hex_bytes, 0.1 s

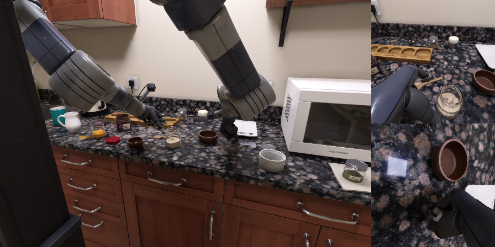R 217 381 783, 55 79 -28, -37 53 76, 0, tips 15 39 124, 17 52 125, 7 45 62, -10 43 56, -22 42 51. L -102 312 813, 59 81 6, 9 1 -100, 92, tips 16 8 124, 24 -98 127, 6 -101 126, -10 -41 66, -21 -39 60. Base. Camera 409, 0 35 94, 100 1 0

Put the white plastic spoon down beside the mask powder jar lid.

80080E80083D86F8A0FFF80080080080080080080080080080080080080080080080080080080080080008C800800800800800800800800800800800800800800800800800800
